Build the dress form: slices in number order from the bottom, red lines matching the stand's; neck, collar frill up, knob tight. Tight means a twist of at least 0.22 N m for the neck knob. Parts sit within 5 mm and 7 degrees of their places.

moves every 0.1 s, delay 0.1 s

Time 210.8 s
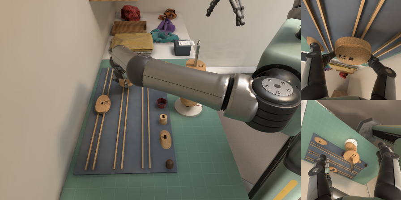C542 R576585469501600500564500423126t500424645i523574647m500574647r477603629e652517478 L464677484504583556402514486077t500550645i523415643m500455647r477410640e492589376

L529458487
L530459486500501500500
L531458486500502500500
L531459487
L531458487499502500500e502474486
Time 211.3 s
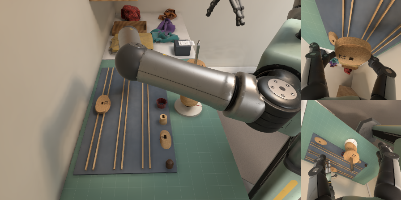C542 R576585469501600500564499423126t500424645i523574647m500574647r477603629e652517478 L480651477506583556402514489077t500550645i523415642m500455647r477413641e488574363

L531459486e503475488
L530459486e504476488
L530458487500501499500
L530458487500502500500
L531458486
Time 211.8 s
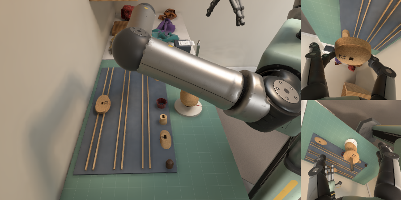C542 R576585469501600500564500423126t500424645i523574647m500574647r477603629e652517478 L496628470507583556402514490077t500550645i523414642m500455647r477413641e490561354

L530459487
L530458487500502499500
L529458487e510477493
L527460488499501500500
L527464488499501500500
